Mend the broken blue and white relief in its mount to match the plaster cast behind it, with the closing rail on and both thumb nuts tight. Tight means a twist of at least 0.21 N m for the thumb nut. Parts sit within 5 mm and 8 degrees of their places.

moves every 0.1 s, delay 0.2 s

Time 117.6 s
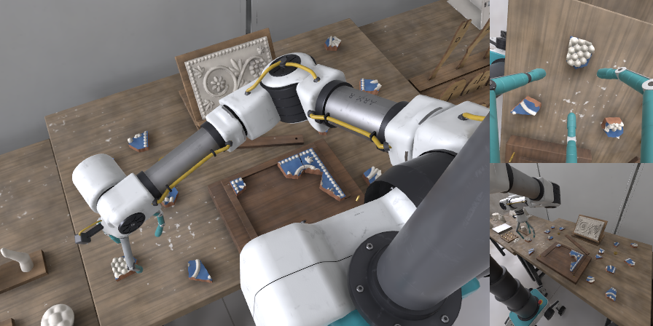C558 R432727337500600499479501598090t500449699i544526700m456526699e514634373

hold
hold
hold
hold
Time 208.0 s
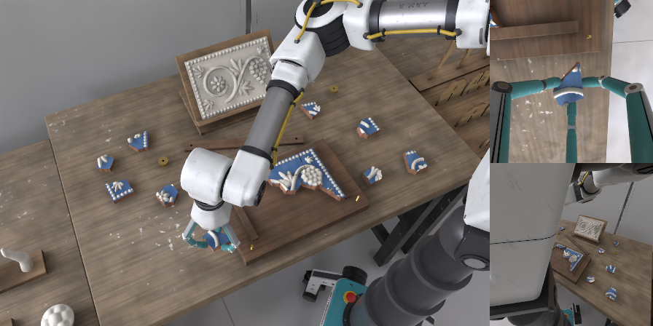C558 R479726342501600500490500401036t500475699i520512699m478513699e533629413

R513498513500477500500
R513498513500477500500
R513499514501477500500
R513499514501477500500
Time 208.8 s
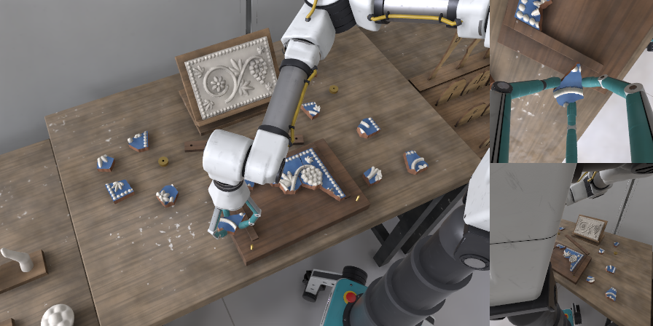C558 R488726353500600500544500410036t500475699i520512699m478513699e538624424

R513498512500477499500
R513498512500477500500
R513498513501477500500
R513498513500477500500
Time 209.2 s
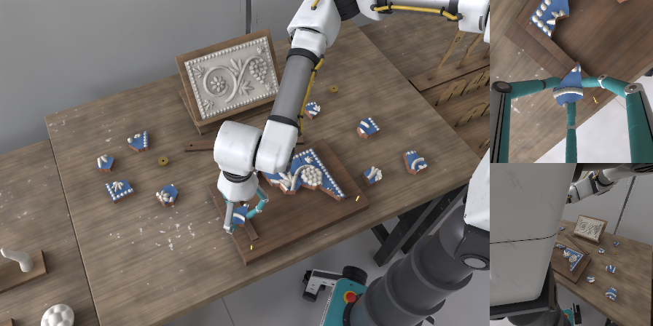C558 R492726358500600500567500426036t500475699i520511699m478513699e540621429

R513497513500477500500
R513498512500477500500
R513498512500477500500
R515500513500477500500
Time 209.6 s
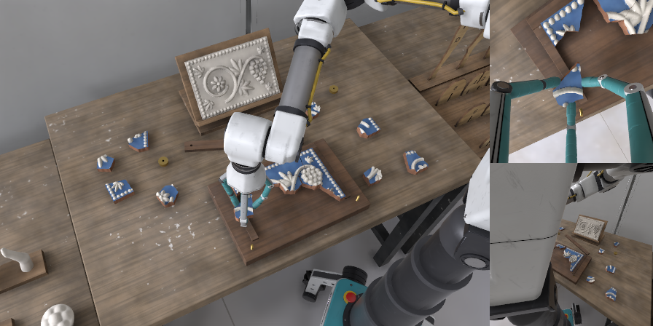C558 R496725363500600500585500447036t500475699i519511699m478513699e543618434

R517502515500477499500
R519505517500477500500e512492515
R518507518501479500500i483485493
R515507515500484500500
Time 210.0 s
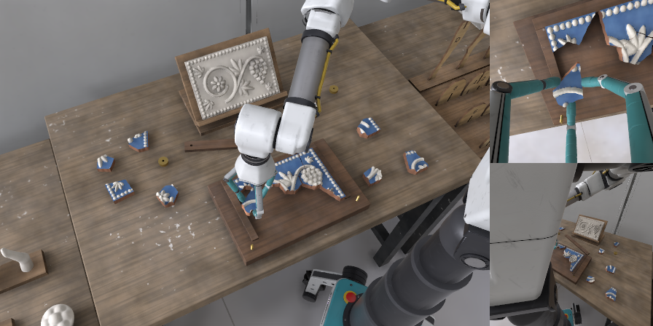C558 R501726368500600500596500473036t500475699i519511699m478513699e546616439

R511505510500489500500
hold
Rm516485494
hold
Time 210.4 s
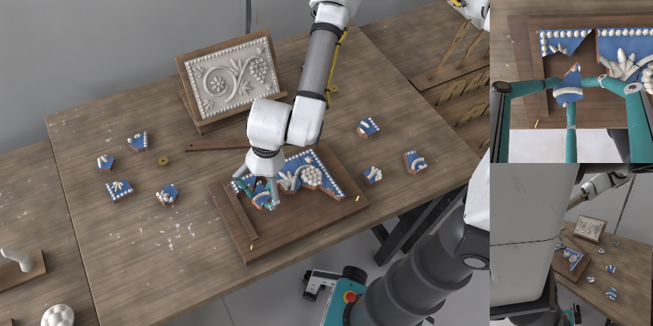C558 R506728374500600500600500493036t500475699i520511699m478513699e550614443

hold
R501506498
R502512497501501500500
R502516497
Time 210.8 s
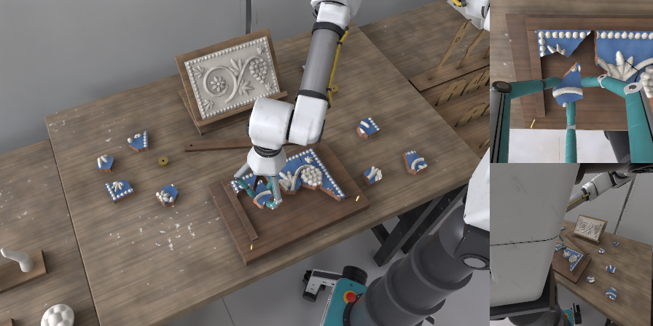C558 R507728374500600500600500495036t500474699i520511699m478512699e550614443

R501515497
R500512499
R501509499
R502506499i484486493
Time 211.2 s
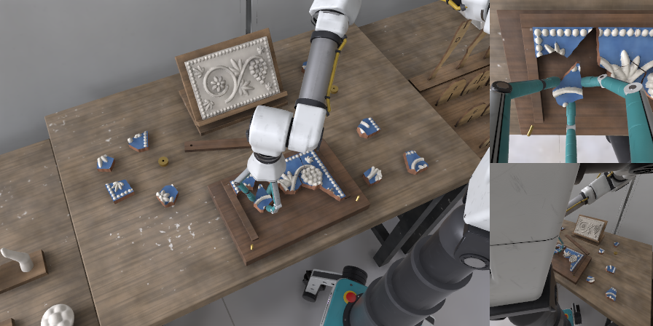C558 R507734374500600501600500495036t500474699i520511699m478512699e550617442

R501504499
R501502499
R500501499t500513497i488489496m512488496
Rt500505499i496496499m504496499
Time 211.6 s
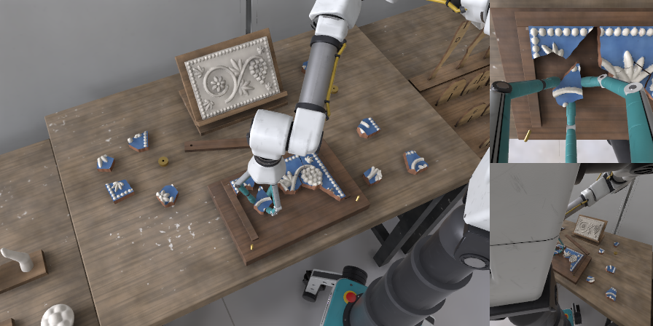C558 R507736374500600501600500495036t500474699i520511699m478512699e550619441

Rt500499500i501500500m499500500
Rt500499500i501501500m499501500
Rt500498500i502501500m499501500
Rt500498500i502501500m498501500
Rt500498500
Rt500499500
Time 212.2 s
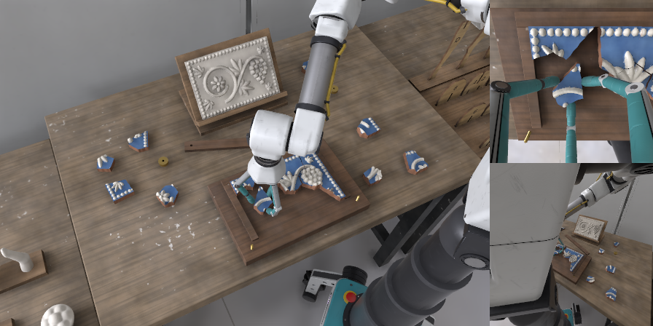C558 R507737374500600501600500495041t500472699i522512699m476514699e550619441

Ri503502500
Ri503502500
Rm499501500
Rt500499500
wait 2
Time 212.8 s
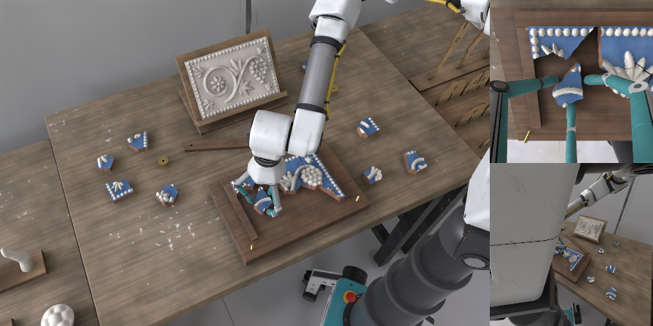C558 R507737374500600501600500495047t500470699i526515700m474515699e550619441

R501495499
R501491499
R501486499
R501483498
R501483498
R501485497500501500500t500502500i497499500m502499500
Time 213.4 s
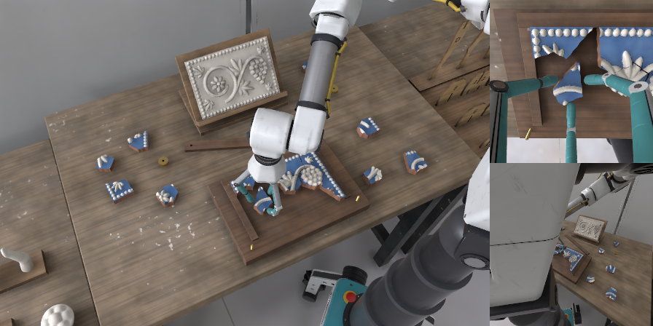C558 R507735374500600501600500495047t500470699i526515700m474515699e550618442

R500490492500506500500t500504500i497498500m503498500
R499494484500511500500t500504500i496498500m503498500
R499497478500516500500t500504500i496498500m503498500
R499498477500517500500t500506500i496498500m505497500
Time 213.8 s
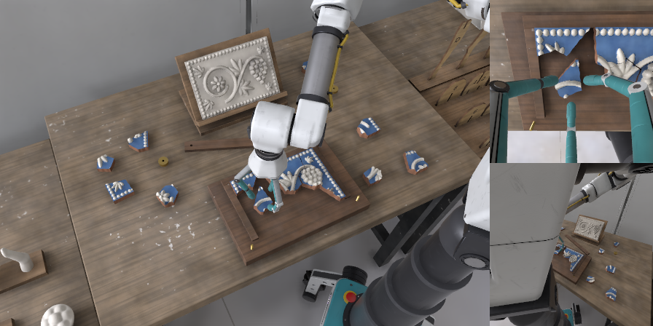C558 R507730373500600501600500493043t500472699i524514700m475514699e550615443

R499499476500518500500t500504500i496498500m508495500
R500500478500517500500t500504500i496497500m503498500
R500505484500512500500t500504500i496498500m503498500
R500510491t500504500i497498500m502499500
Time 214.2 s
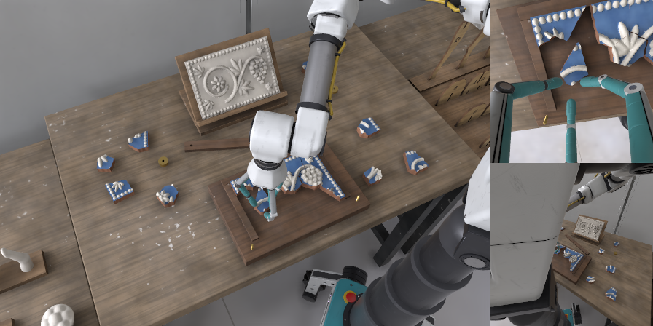C558 R507729366500600500596500474031t500478699i519511699m481511699e547619439

R501514497t500503499i495497498m506497499
R500515499t500501500i499500500m501500500e499505497
R500512499t500503499i495497499m503498499
R500509499t500509498i489494497m510494497
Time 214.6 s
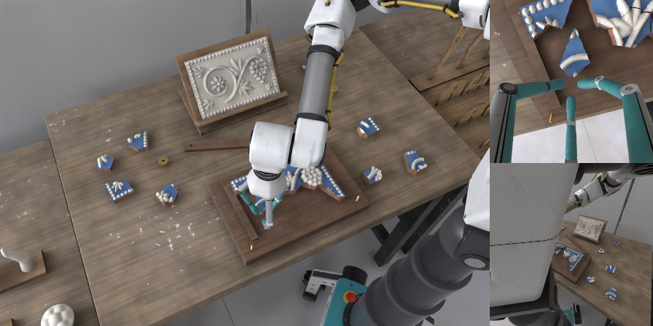C558 R507732362500600501593500463021t500482699i515508699m485508699e546622436

R501506502t500501500i499499500m501499500
R501503503t500497502i506503502m496502502
R501501506t500494502
R500500507
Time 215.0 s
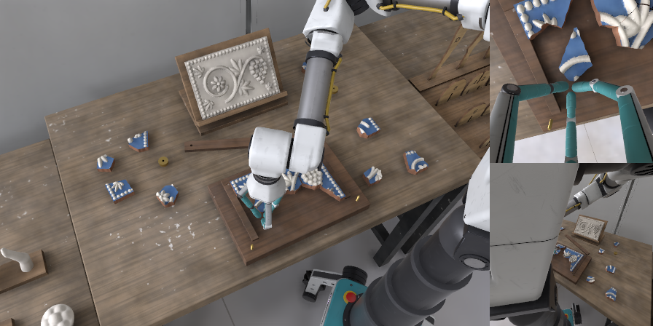C558 R507736362500600500593500464005t500489697i506504697m492504697e546624435

R500499508i501501500m499501500
R500499509
R500499510
R501499511
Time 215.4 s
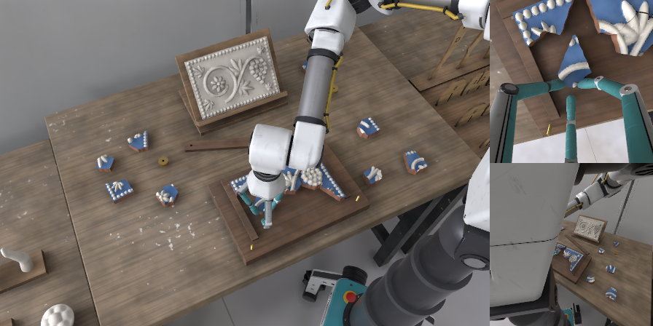C558 R507737365500600500593500464021t500483699i515509700m485508700e547623437

R501498510
R500498510
R500499510
R500500510
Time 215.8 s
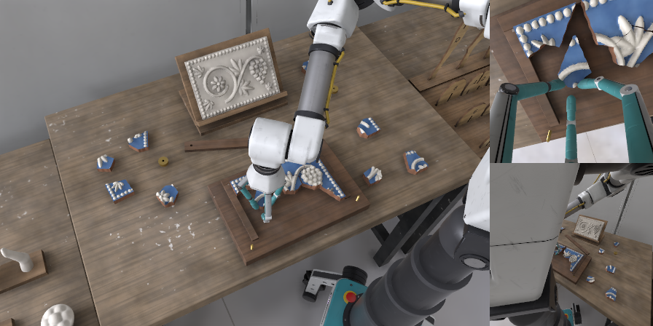C558 R507736369500600500593500464022t500483699i515509700m485508699e549622439

R501500509
R500499508
R500499507
R500499506
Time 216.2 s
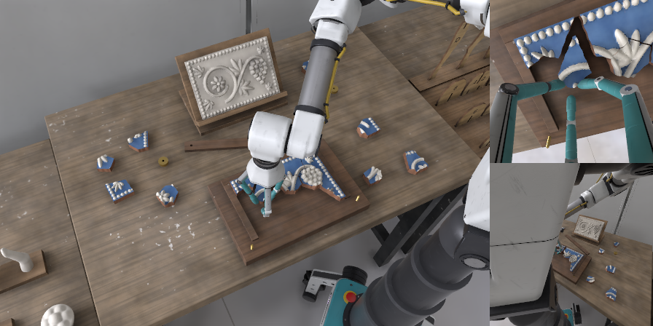C558 R507737373500600500593500464022t500483699i515509700m485508699e551622441

hold
hold
hold
R500499501
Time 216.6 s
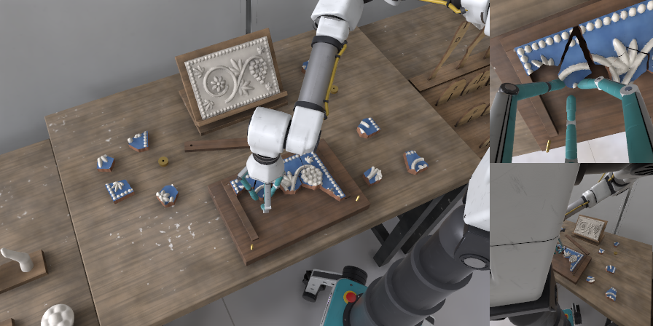C558 R506737375500600500593500464022t500483699i515509700m485508699e552621442

R500499504
R500499506
R501499506
R501499504
R501499502
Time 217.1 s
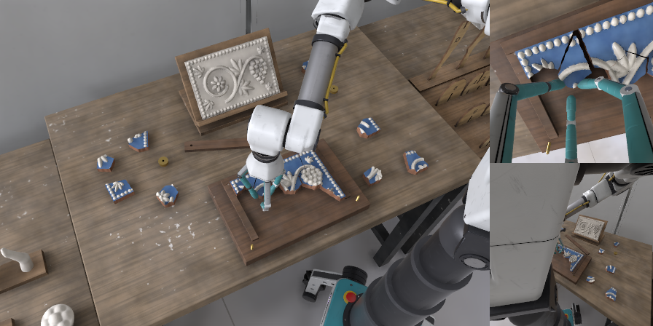C558 R506737376500600500593500464022t500483699i515509700m485508699e552621443

R500499501
hold
hold
hold
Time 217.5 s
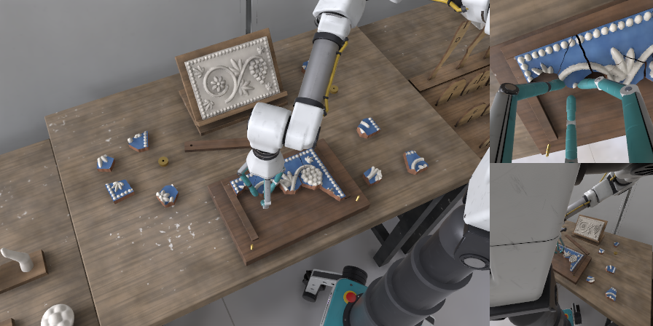C558 R506736378500600500593500464022t500483699i515509700m485509699e553620444

R501499497
R501498496i501499500
R500495495
R500491495
R499485495
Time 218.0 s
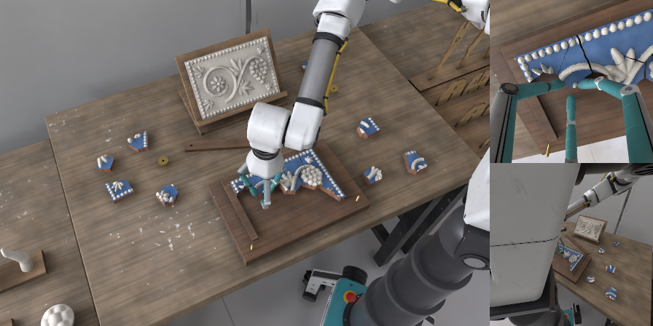C558 R506736378500600500593500464022t500483699i515509700m485508699e553621444

R500480495t500497500i502502500m497502500
R500475496t500492500i507504500m493504500
R501472497t500498500i502501500m498501500
R501473499t500495500i505503500m495503500
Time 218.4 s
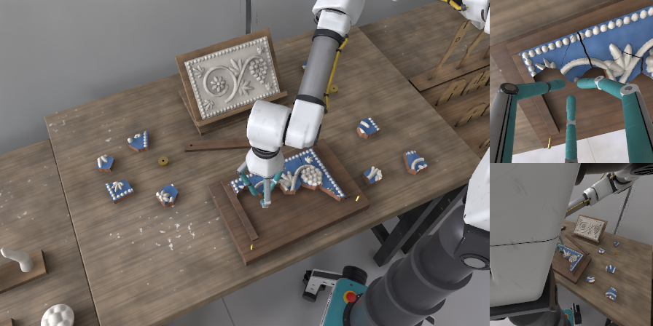C558 R506732376500600500593500464023t500482699i516509700m485509699e552619444

R502478498t500492500i507504500m492504500
R501485499t500485500i513508500m487507500
Rt500483500i515509500m485509500
Rt500485500i514508500m487508500
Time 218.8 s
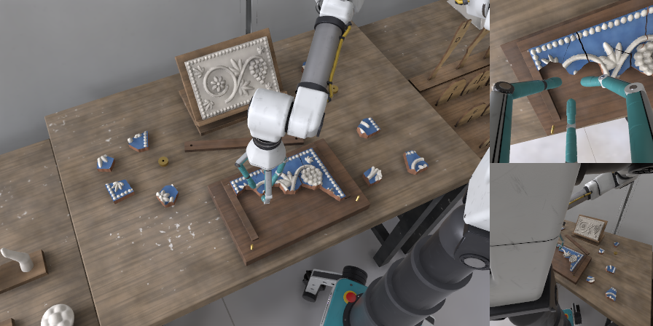C558 R506724376500600500593500464039t500474700i522513700m478513699e553614446

hold
hold
R501499501501501500500
R503500505501503500500
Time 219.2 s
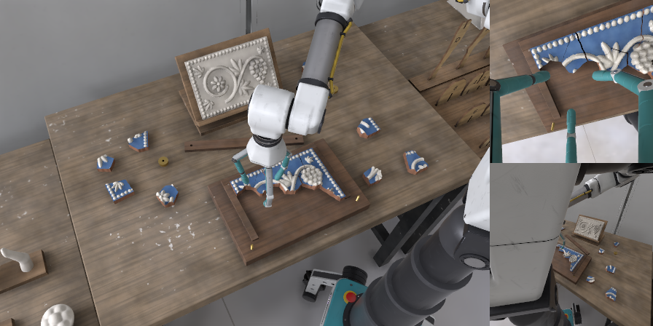C558 R506722376500600500593500464077t500455700i539523700m461522700e553613446

R509500517501507500500
R516500530500512500500
R523500543500516500500
R527501550500519500500e547493531
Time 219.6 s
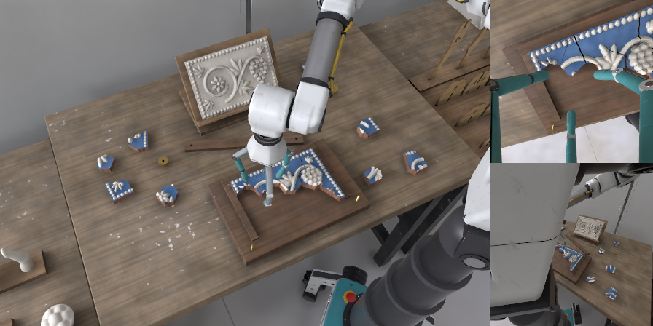C558 R507722378500600501592500461079t500454700i540523700m460523699e554613447

R529502552500520500500
R529502552500521500500
R529502552500521499500
R528501552500521500500
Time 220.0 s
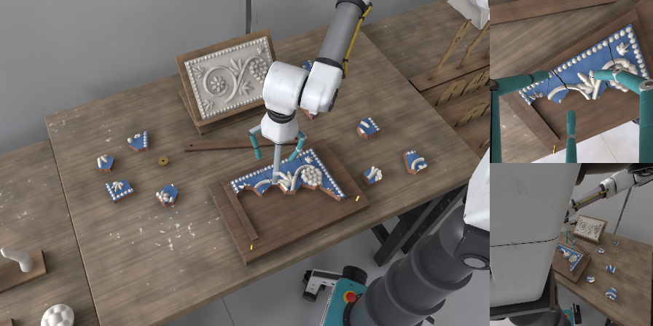C558 R515723395500600501582500442079t500454700i540523700m460523700e569611457

R528501553500520500500
R529501553501520500500t500499500
R529501553501520499500e550490511
R528502553501521499500
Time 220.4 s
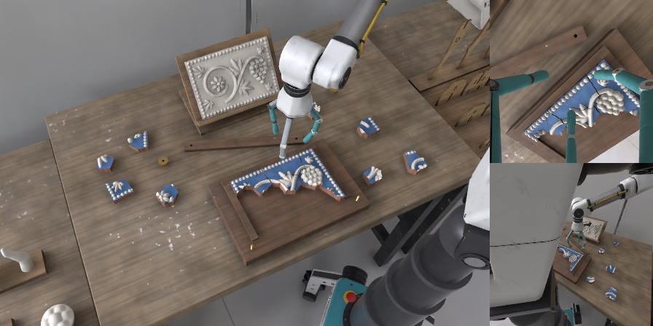C558 R525724413500600500565500424079t500454700i540523700m460523699e588610465

R528501553500521500500
R529502553500521500500
R528504551500520500500
R527508549501519500500m499501500
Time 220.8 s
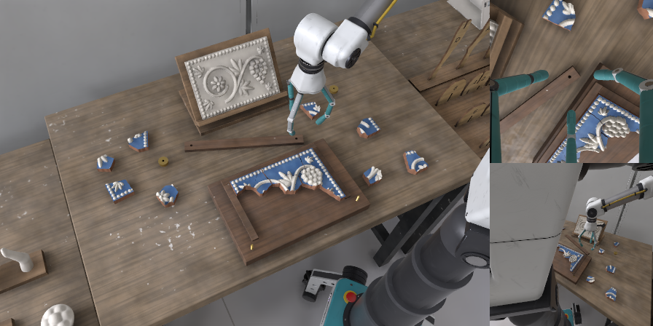C558 R534725432501600500544500410080t500453700i540523700m460523700e605607469

R524513545501518500500
R520515540501516500500
R514512528500511500500
R508508515500506500500
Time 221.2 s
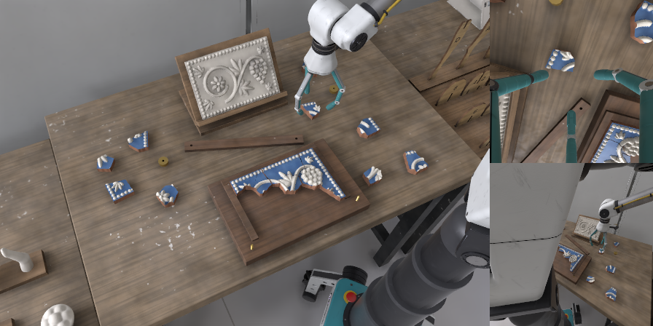C558 R543728450501600500522500402080t500453700i540523700m460523699e618605469

R503503505
R501500501501501500500
hold
hold
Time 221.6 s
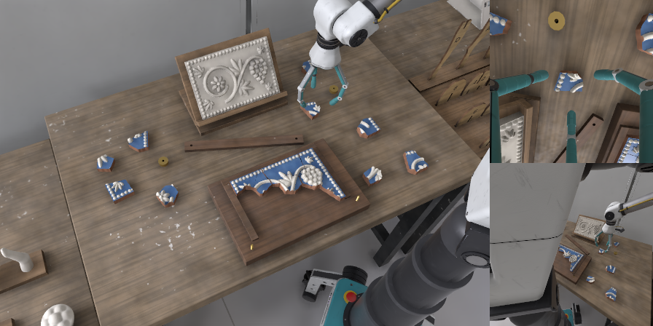C558 R547731458501600499512499401080t500453700i540523700m460524699e621606469

hold
R500500498t500501500i499499500m501499500
R499503498t500506499i493496499m507496499
R497508498t500502500i498499500m502499500
R497513498t500505500i496498500m504497500
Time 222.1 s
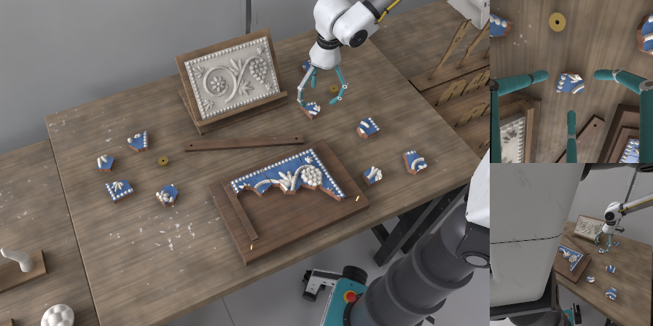C558 R547731458501600500512500401080t500453700i540523700m460524699e621606469

R497518498t500504500i495497500m505497500e487505500
R498520498t500502500i498499500m502499500
R499520499t500504500i495497500m505497500
R500519499t500500501i502501500m499501500
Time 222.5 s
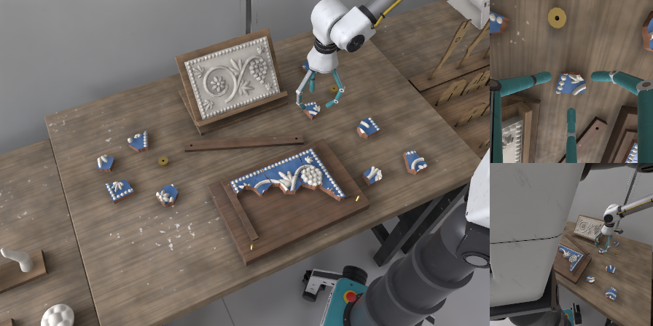C558 R546736458501600500512500401068t500459699i535520699m465520699e618607469

R501514499
R501509499t500498500
Ri501501500
hold
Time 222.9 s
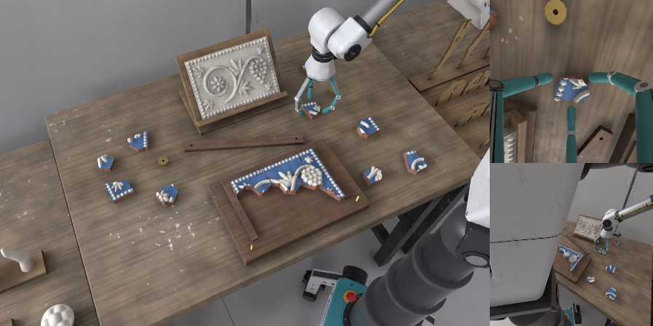C558 R545743458501600500512500401065t500461700i534519699m467519699e614610469

hold
Rt500503500i498499500m502499500
Rt500505500i496498500m504498500
Rt500505500
Rt500505500i496498500m504498500
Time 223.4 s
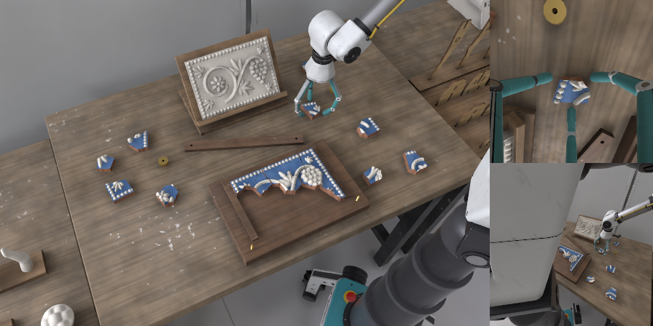C558 R545744458501600500512500401064t500461700i534520699m467519699e614610469

Rt500505500i496497500m504497500
Rt500505500i496497500
Rt500505500i496497500m504497500
Rt500505500i496498500m504498500
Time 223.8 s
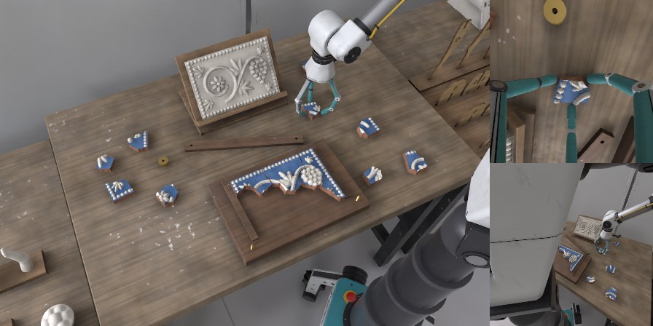C558 R545744458501600500512500401052t500468700i529516699m472516699e614610469

Rt500505500i496498500m504498500
Rt500505500i496498500m504498500
Rt500500499i500499500m504498500
Rt500504499i495497499m504497499
Rt500511497i487492496m512493496
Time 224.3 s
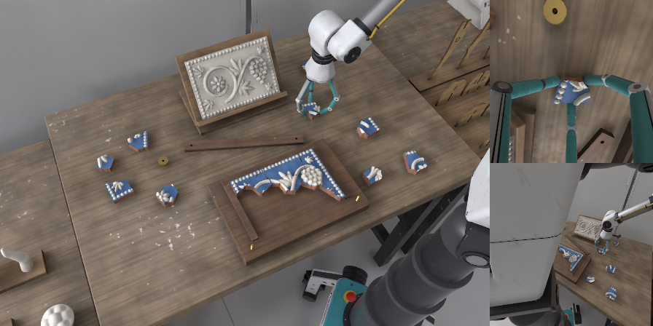C558 R545744458501600500512500401043t500473700i525515700m477514700e614610469

Rt500518495i478488493m519489494
Rt500518495i478487492m520488493
hold
Rt500516496
Rm520489493
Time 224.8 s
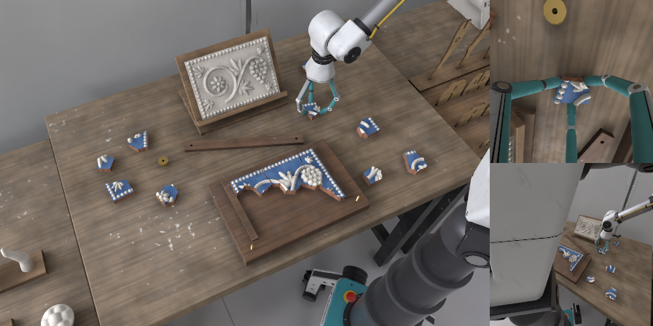C558 R545744458501600500512500401039t500475699i524515699m477513699e614610469

hold
R500493498
R500486497
R497471492500498500500
R494460485500495500500
R490457477500491500500
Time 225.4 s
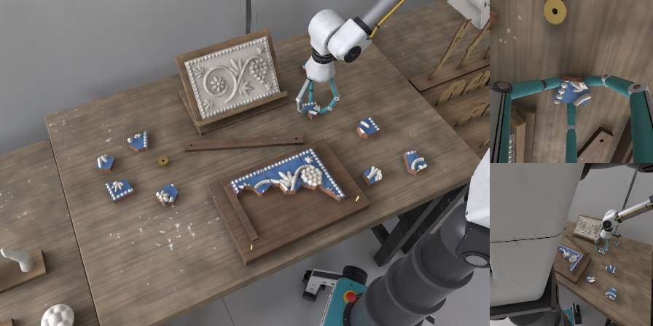C558 R545742458501600500512500401039t500475699i524514699m477513699e614610469

R489463470500487500500
R487476465500483500500
R486487462500480500500e482499501
R486495460500478499500
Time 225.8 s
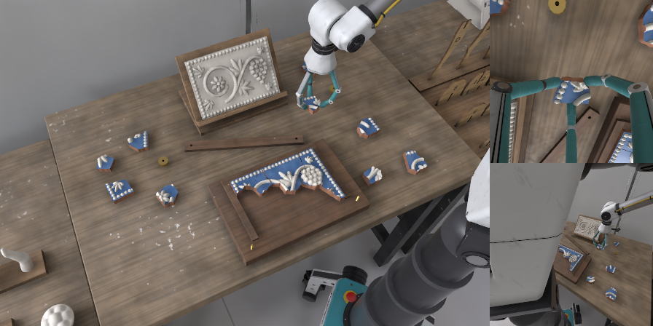C558 R543730451501600500520500402039t500475699i524514699m477513699e617606469

R485497459500478499500i479486493m521489493
R485497459500478500500
R485498458500478500500
R484498458500477500500
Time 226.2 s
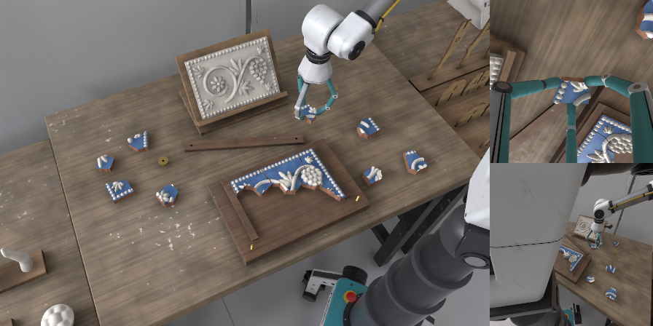C558 R538727439501600501544500410039t500476699i524514699m477513699e609606469

R484498458500478500500
R483498459499478500500e468503494
R484497459499478500500
R485496459500477500500
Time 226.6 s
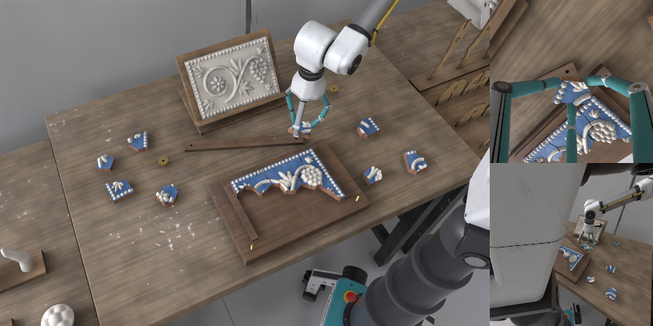C558 R532726425501600501566500425039t500475699i524514699m478513699e598609468

R486497459500478501500
R485498459500478501500
R485499459500478500500e465502487
R485498459500478500500
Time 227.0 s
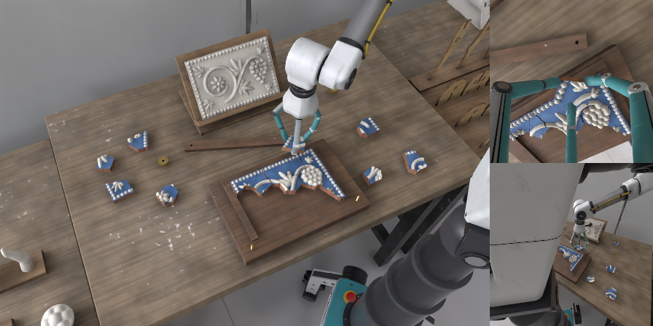C558 R527726411501600501584500446039t500475699i524514699m478513699e586610465

R486498460500478500500
R487498460500478500500
R487498460500477500500
R485497459500477500500
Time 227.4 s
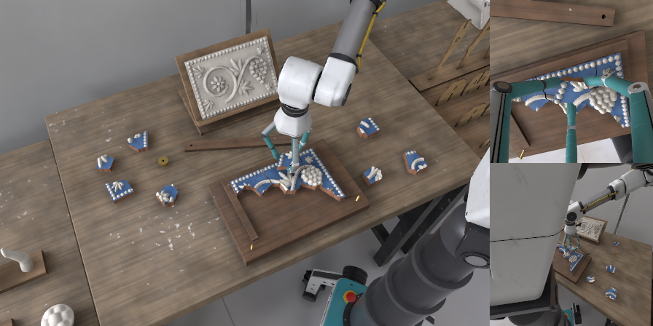C558 R521725397500600501595500469039t500475699i524514699m478513699e573611459

R484497459499478501500
R482498459499478501500e464499477
R483500459500478501500
R483504460500478500500
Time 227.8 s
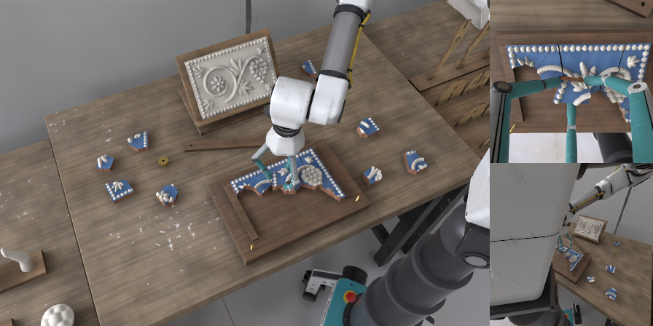C558 R516725384500600501600500496039t500475699i524514699m478513699e561612452

R484507462500480500500
R488507471500485500500
R493505481500490500500
R497502491
